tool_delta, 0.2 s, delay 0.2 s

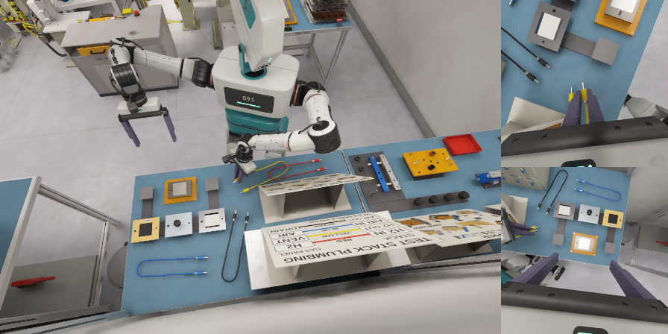R -373 721 494, 4 97 -26, -99 0 -16, 128. L -69 981 450, -18 97 -14, -60 0 80, 14. Base. Camera 1060, -1 89 46, 100 1 0

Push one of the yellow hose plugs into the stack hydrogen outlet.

R500500500 L537466466505500480486 B500500500
